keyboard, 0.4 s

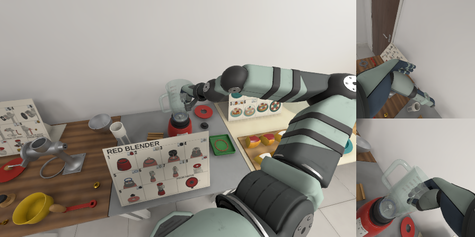R 30 389 445, -16 96 22, -46 -27 85, 0, tips 14 33 104, 20 45 104, 4 44 105, -10 48 102. L -440 15 180, 41 33 85, 90 -32 -31, 81, tips 13 10 103, 18 -89 104, 3 -89 105, -11 -90 102. Base. Head -28 49. Camera 708, 0 75 66, 100 0 0

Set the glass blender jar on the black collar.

R> a3 f12 w5 i1
